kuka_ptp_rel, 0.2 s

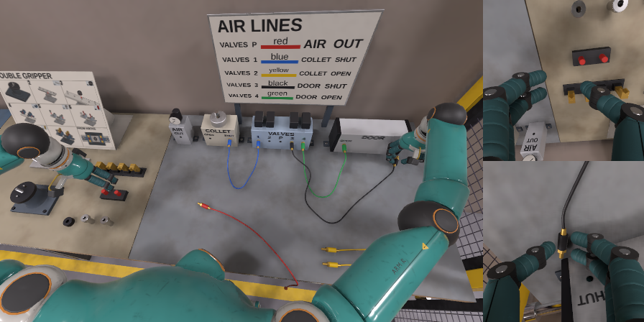R joints 78 69 -48 36 -99 86 91, 578 -590 34, 11 -2 -99, 30 95 1, 18, tips 0 -18 146, 12 17 147, -12 16 147. L joints 85 105 -50 132 -70 88 132, 348 321 164, 10 -1 -99, 16 99 1, 40, tips 0 29 145, 12 -28 147, -12 -28 146. Torso joints 451. Base. Camera 106 -171 732, 51 14 -85, 13 -99 -8

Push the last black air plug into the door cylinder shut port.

R: PTP_REL {A1 2.80, A2 -1.69, A3 -0.65, A4 -4.81, A5 -0.77, A6 1.50, A7 -3.38}
R: GRIP(21.0)
L: PTP_REL {A1 0.56, A2 0.41, A3 0.52, A4 0.04, A5 0.52, A6 0.34, A7 -0.03}
L: GRIP(39.7)
SET_torso({t1 -2.6})
